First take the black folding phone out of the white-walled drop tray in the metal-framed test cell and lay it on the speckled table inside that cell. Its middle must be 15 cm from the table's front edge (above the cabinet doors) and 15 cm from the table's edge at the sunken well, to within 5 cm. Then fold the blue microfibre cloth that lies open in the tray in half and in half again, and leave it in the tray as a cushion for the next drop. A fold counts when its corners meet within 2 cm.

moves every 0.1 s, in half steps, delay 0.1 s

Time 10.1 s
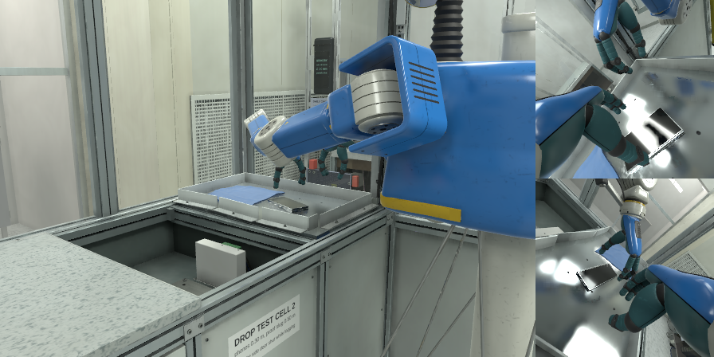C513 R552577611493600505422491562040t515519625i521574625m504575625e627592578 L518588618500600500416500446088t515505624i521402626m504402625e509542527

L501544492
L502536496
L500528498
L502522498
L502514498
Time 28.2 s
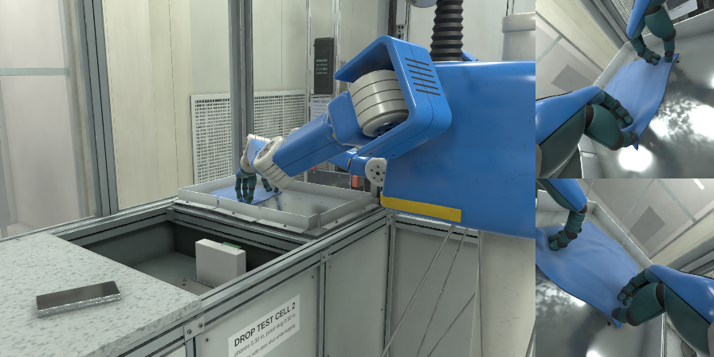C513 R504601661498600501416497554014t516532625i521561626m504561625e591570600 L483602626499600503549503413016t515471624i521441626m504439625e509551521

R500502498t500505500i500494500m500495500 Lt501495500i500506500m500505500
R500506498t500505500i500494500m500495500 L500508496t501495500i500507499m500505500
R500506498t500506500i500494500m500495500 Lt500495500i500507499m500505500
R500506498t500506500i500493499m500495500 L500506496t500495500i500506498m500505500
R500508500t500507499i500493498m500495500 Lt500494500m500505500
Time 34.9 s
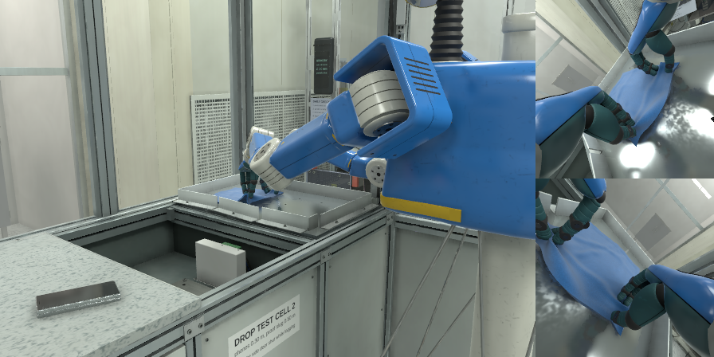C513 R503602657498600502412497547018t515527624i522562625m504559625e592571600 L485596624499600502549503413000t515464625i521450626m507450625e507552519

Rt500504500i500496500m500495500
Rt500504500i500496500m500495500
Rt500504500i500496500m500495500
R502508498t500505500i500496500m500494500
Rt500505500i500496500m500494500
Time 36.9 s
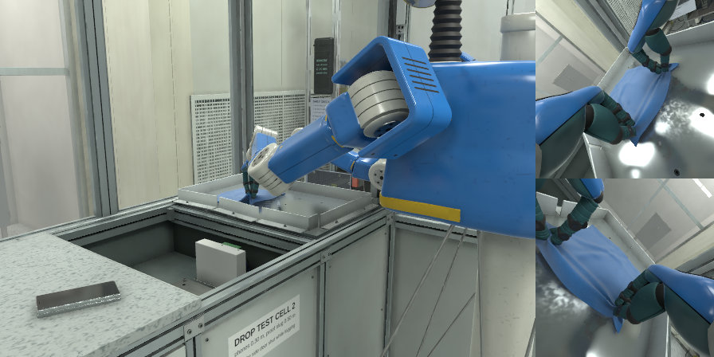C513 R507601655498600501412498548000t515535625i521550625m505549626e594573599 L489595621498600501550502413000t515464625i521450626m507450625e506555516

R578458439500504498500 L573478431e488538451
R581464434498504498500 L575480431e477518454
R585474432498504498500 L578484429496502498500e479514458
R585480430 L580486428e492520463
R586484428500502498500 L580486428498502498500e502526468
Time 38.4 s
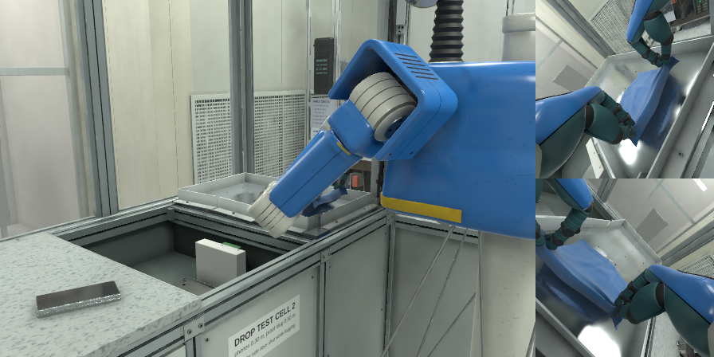C513 R557588614500600500415500553000t515536625i521549625m504549626e633593575 L536587580500600500549500413000t515464625i521449626m507450625e506572494

hold
L500496498
R500496500500500498500 L498496500498502500500
R489492507497504494500 L483494510494506497500
R476490517493510489500 L465492524487510493500
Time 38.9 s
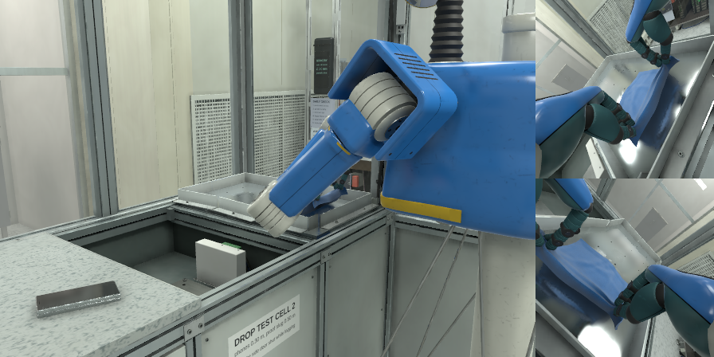C513 R557588614501600499416501554000t514536625i521549625m504549626e633593576 L535587581500600499548499412000t515464625i521449626m507450625e506572494

R463494526488514483500 L446498538481514490500e477462527
R457502531483518478500 L439506545477518489500
R465514524483516476500 L446518536472516487500
R476526515483512476500i497479489 L463530526473512489500
R485534510488506483500 L476536517481508492500
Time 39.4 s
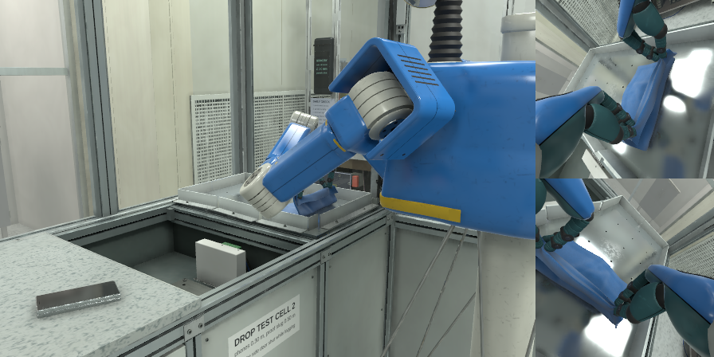C513 R548589620517597485425523563000t515537624i521548625m504549626e617589586 L523589590509597478535477409000t515464625i521449626m507450625e502564502

R489536507493504491500 L485536510489504495500
R492532503t505527486i497482490 L491530505
R494524501498500498500 L494524503498500500500
R496512500t506526486i497483490m500494494 L496514500
Rt506527486i497481490m501490494
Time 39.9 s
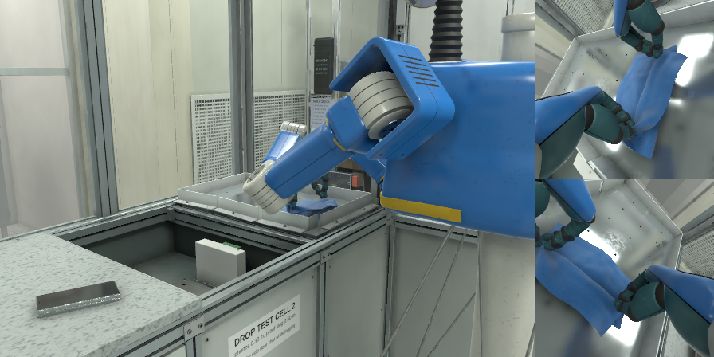C513 R546598622524595479429532563000t513544622i521546624m504546625e614588587 L519598592511595470532468411000t515464625i521450625m507450625e503563505

R502498498
hold
hold
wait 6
R502486496502500502500 L504488496
R505480493 L506480495502500500500
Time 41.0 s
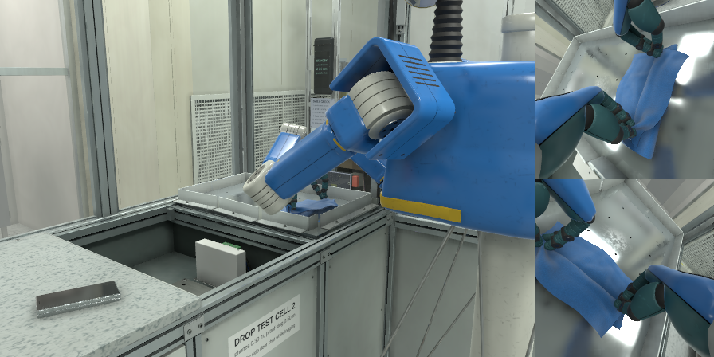C513 R546598622524595479429532563000t513545622i521546624m503546625e614588586 L519598592510595470532468411000t515464625i521450625m507450625e504563505

R509486491 L509486493
R509500491500502500500 L509500493502502500500
R507510493 L507510493
R503510494 L504512496
R502506496
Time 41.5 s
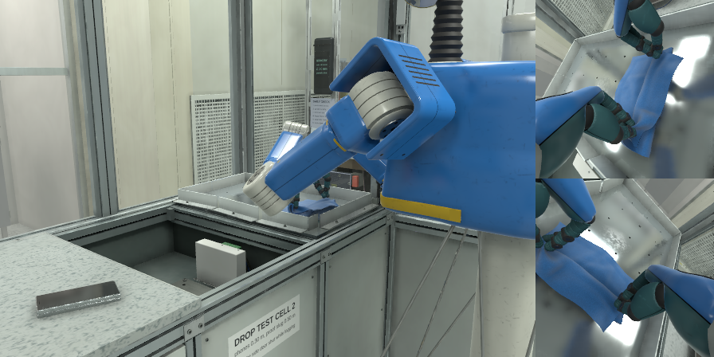C513 R548598621523595480429531564000t513545622i521546624m503546625e616589585 L521597591510595471532470410000t515464625i521450625m507450625e504564504

hold
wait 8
Rt506525487
Rt505518491i498489494m501495496 Lt503473487i498516492m498506495
Rt503499500i500505500m501509500 Lt501493496i500497498m497492499
Rt502482503i500520502m500520501 Lt500512500i499483501m499479501
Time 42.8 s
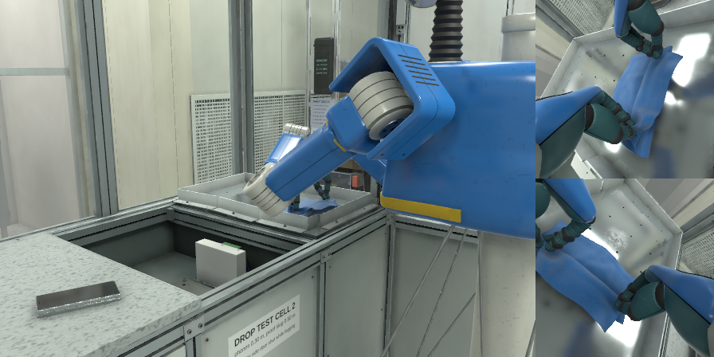C513 R548598621523595480429531564000t513545622i522546624m503547625e616589585 L521598591510595471532470410000t515464625i522449626m506449625e504564504

Rt502478503m500521502 Lt500516500i499480500m499483500
Rt501483502i499516501m501514501 Lt500517501i499481500m499485501
Lt500508500i500492499m499494500
Rm501503499 Lt500502500i500498500
hold
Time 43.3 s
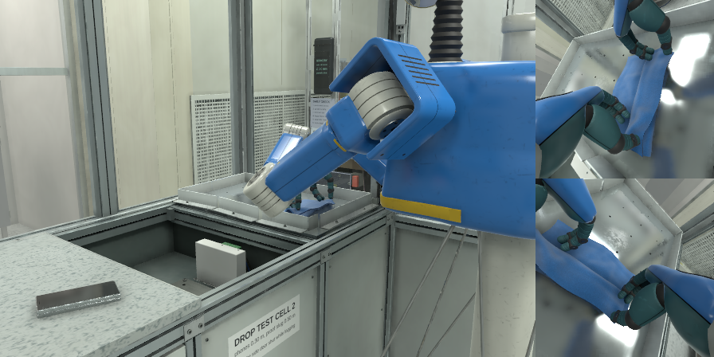C513 R548598621523595480429531564029t515525625i521568626m504569626e616589585 L521598591510595471532469410037t515479624i521427625m504428625e504564504

Ri500502500
Ri500502499
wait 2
Rm500500501
R502496498
R502482498505500506500i500500501 L502486498504504502500
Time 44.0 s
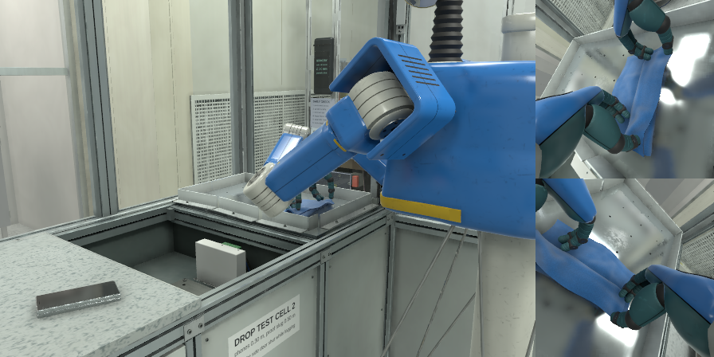C513 R548598621523595480429531564031t515524625i521570625m504570625e616589585 L521598591510595471532469410037t515479624i521428625m504427625e504564504

R504464496512500513500m500499500e503504492 L502470496510510503500
R509444493516504518500 L504462498515516504500
R519432492520508520500i500499500 L508462499516522502500
R531432490523514522500 L510472501514528500500
R539440489520516520500 L508484499512532499500
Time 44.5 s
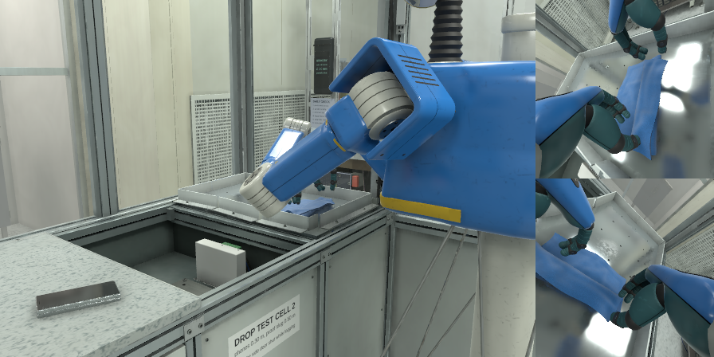C513 R549588620511599490428515568031t515524625i521570626m504569626e618590583 L522592591505598479522479405037t515479624i521428625m504427625e501563501

R539448491518516518500 L506490501510534499500
R531458492516514514500 L506492501510534499500
R517474494509510507500 L508492501510534497500
R508488497 L508494501510534497500
L506496501510534497500
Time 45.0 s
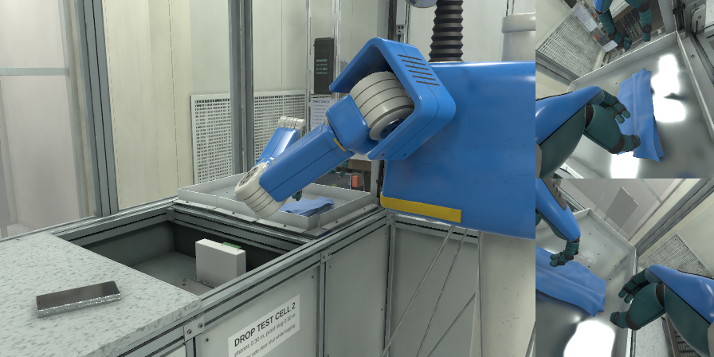C513 R557577619496600504437494578030t515524625i521569626m504569626e625592580 L524589593501599489489489401037t515479624i521428625m504427625e499563498

R500498498 L508496501510534499500
L508494501510534499500
L510492503510534499500
L508492503508534497500
L508494501508532497500
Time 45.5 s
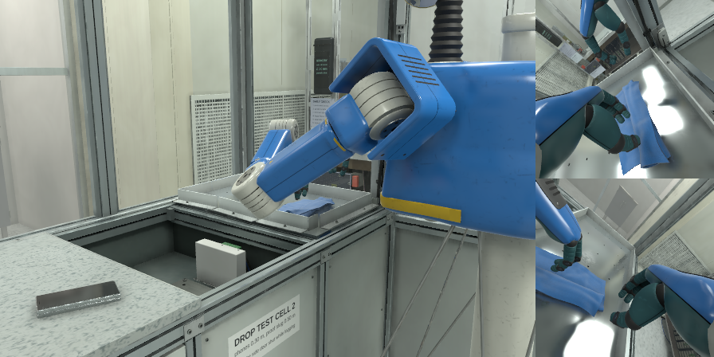C513 R557577619497600504437495578030t515524625i521569626m504569626e625592580 L526589594500600497459497409037t515479624i521428625m504427625e498562497

L506494501508528497500
L506496499508522499500
L504494500504514500500
hold
hold
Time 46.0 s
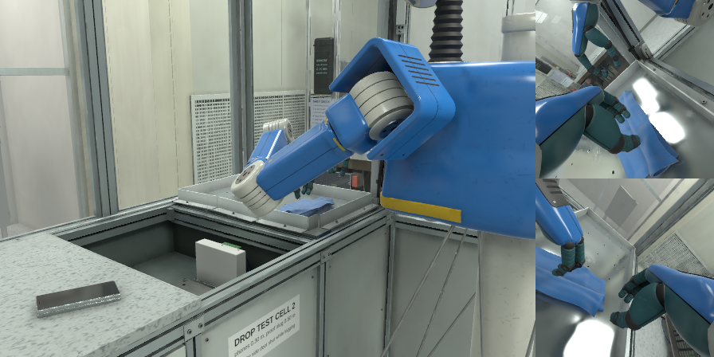C513 R557577619497600504437495578030t515524625i521569626m504569626e624592580 L527588595501600502442502419037t515479624i521428625m504427625e497561498

hold
hold
L521506490500506500500t500503500i500497500m500497500
L540516483500514502500t500512500i500488500m500488500
L550520480498518502500
L550520480498518502500
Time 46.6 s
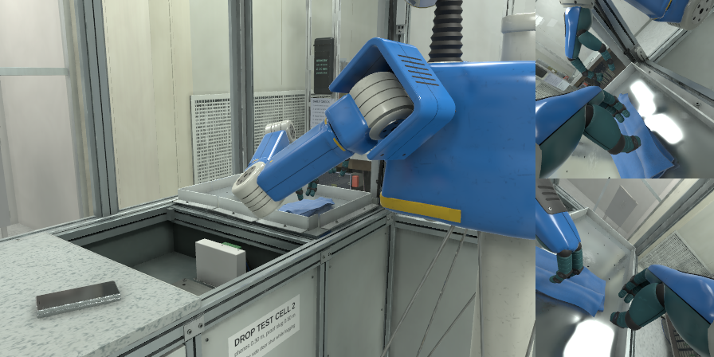C513 R557577619497600504437495578030t515524625i521569626m504569626e624592580 L532590593501600502437502423051t515486624i521420626m504420625e499563498

L538528484498514500500
L525534489500510500500
L498530502
L478524515
L463512524
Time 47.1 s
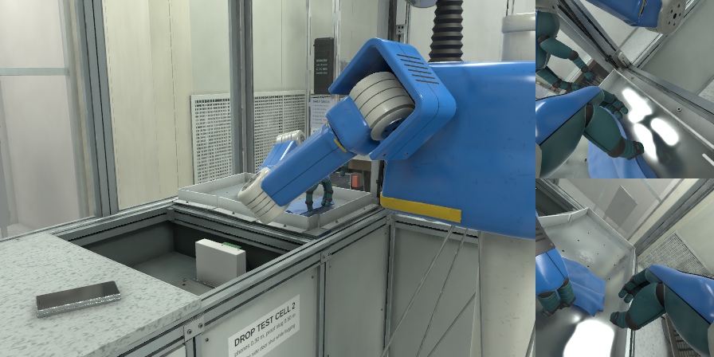C513 R557577619497600504437495578030t515524625i521569626m504569626e624592580 L539598591500600501430501429060t515491624i521416625m504416625e501566497

L455500531500498500500
L454490533500492500500
L457486533500488500500
L457484533500488502500
L455486533500490502500
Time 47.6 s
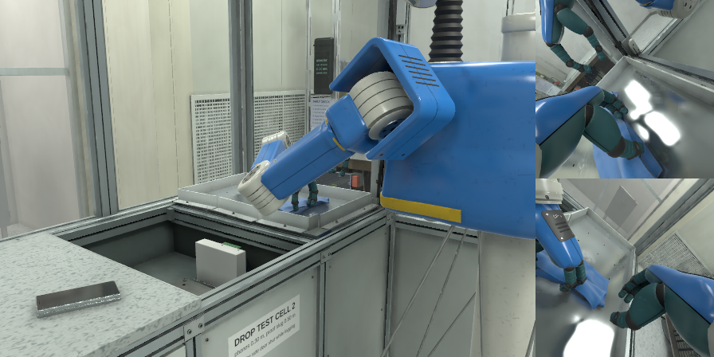C513 R557577619497600504437495578030t515524625i521569626m504569626e624592580 L527598600501600500434500425060t515491624i521416625m504416625e501561504

L455490533500492500500
L457490531502492500500
L461482527502492500500
L466470516502494502500
L479462496502494502500
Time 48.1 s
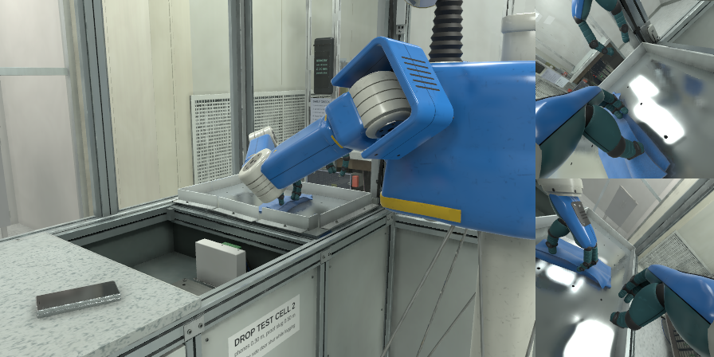C513 R557577620497600504437495578030t515524625i521569626m504569626e625592580 L516596608501600500439501421060t515491624i521416625m504416625e501556509

L493458477502494500500
L506462465502496498500
L512466464502496498500
L514474468502496498500
L511482475502496500500
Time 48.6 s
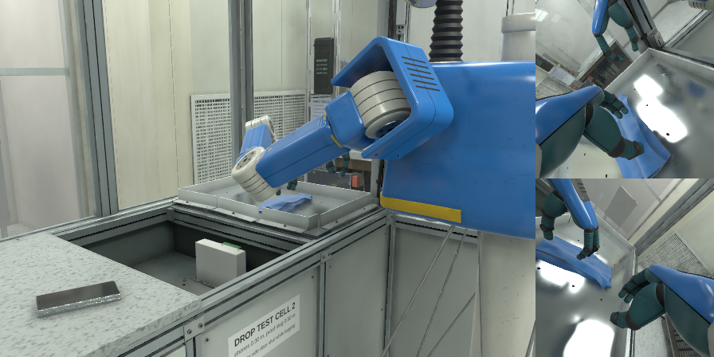C513 R557577619497600504437495578030t515524625i521569626m504569626e624592580 L515586603501600502443502418060t515491624i521416625m504416625e496556503

L506490485
hold
hold
hold
hold
hold
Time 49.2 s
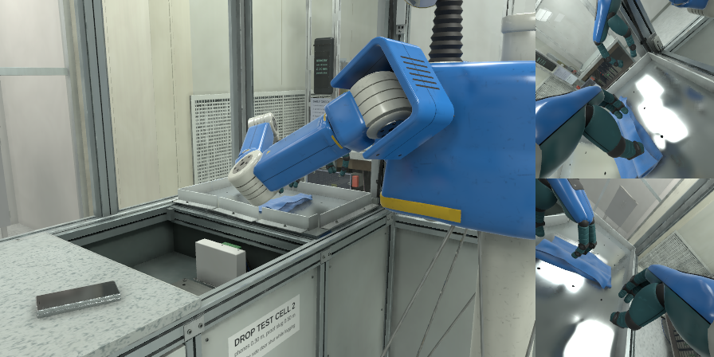C513 R557577619497600504437495578030t515524625i521569626m504569626e624592580 L516584600501600503444503417060t515491624i521416625m504416625e496556501

L502496500
hold
hold
hold
L500498500502490500500t500488500i500512500m500512500
L500500502502480500500
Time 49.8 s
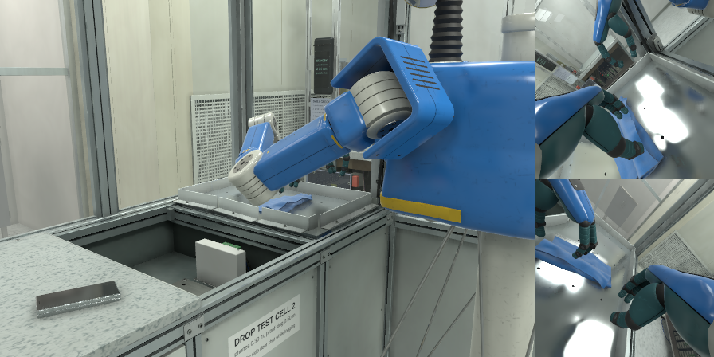C513 R557577619497600504437495578030t515524625i521569626m504569626e624592580 L516584601501600503445503417059t515490624i521416625m504416625e496556502

L502502502504470500500t500495500i500502500m500501500
L502502502506464499500t501486498i500507499m500503499
L502504502506464501500t500499500i500503500m500502500
L500504502506464501500t500489498i500511498m500507499
L500504504506462501500t499503500i500499500m500502500
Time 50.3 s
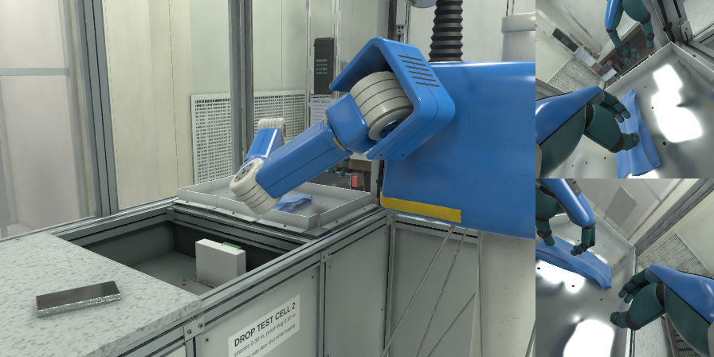C513 R557577619497600504437495578030t515524625i521569626m504569626e624592580 L516586602500600507474507404031t516475624i521430625m504427625e497561497

L502504504506462501500
L502504504506462499500t500505501
L502504504506462499500t500503501
L500504504506462501500
L502502504506464501500
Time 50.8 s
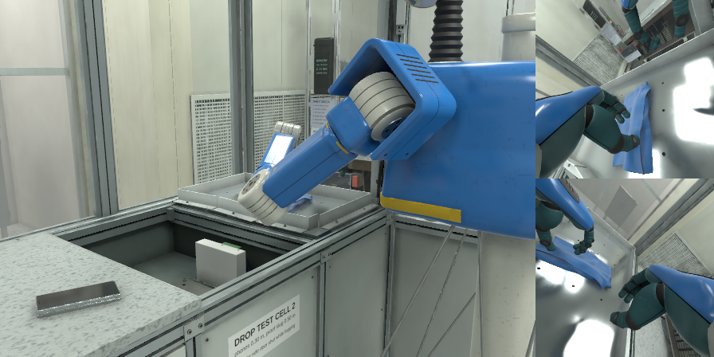C513 R557577619497600504437495578030t515524625i521569626m504569626e624592580 L516588604496599512509512401036t515479624i521428625m504428625e502568497

L502502504506464501500
L502502504506462501500e523514511
L500502504506462501500e514504513
L502504504506462501500e508496515
L502504504506462501500
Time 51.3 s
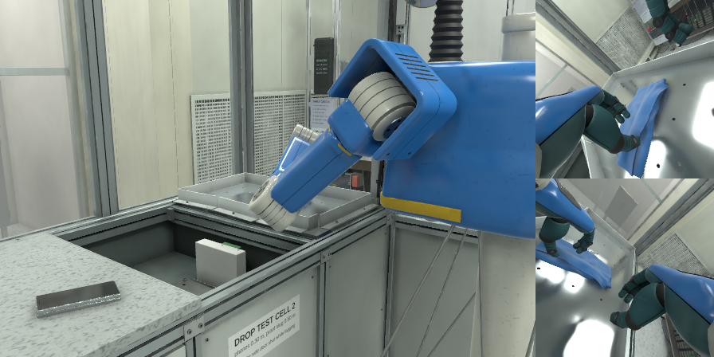C513 R557577619497600504437495578030t515524625i521569626m504569626e625592580 L517589606492599515538517409036t515479624i521428625m504428625e507570499

L502504504506464501500
L502504502504466500500
L500506502504468500500
L498520502502480502500
L498534502500492502500
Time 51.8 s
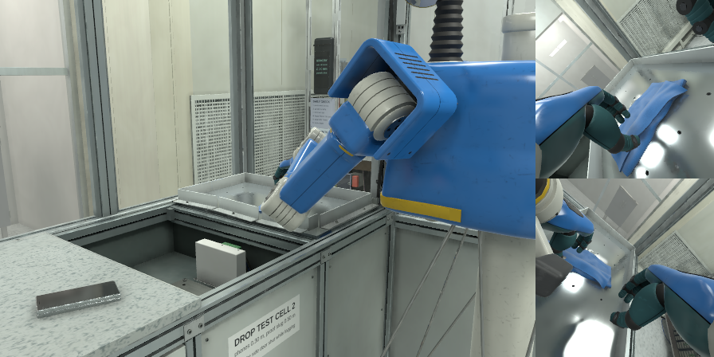C513 R557577620497600504437495578030t515524625i521569626m504569626e625592580 L516592607487598516565520426036t515479624i521428625m504428625e514573504

L494532505
L493524507
L491514509e496496502
L493506507e494494505
L494500505
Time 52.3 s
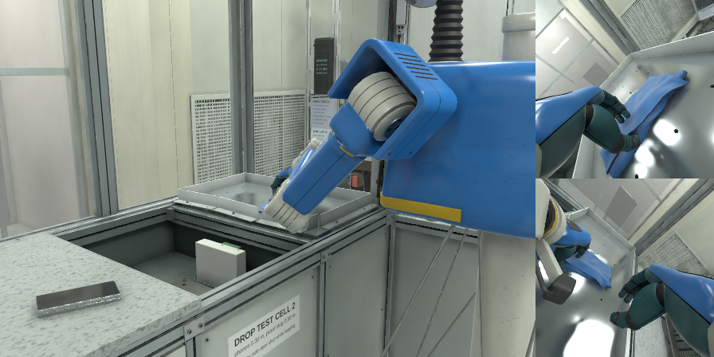C513 R557577619497600504437495578030t515524625i521569626m504569626e625592580 L515598609486598515565520427036t515479624i521428625m504428625e515573504

L498498500
hold
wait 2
Lt500494500i500504500m500504500
hold
Lt500495500i500504500m500504500
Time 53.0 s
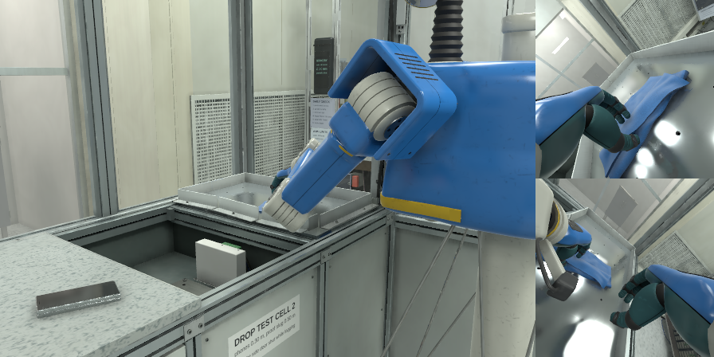C513 R557577619497600504437495578030t515524625i521569626m504569626e625592580 L514599610486598515565520427031t515476624i521430625m504430625e515573504

Lt500495500i500504500m500504500
Lt500496500i500504500m500504500
Lt500496500i500504500m500504500
Lt500496500i500504500m500504500
Lt500496500i500504500m500504500
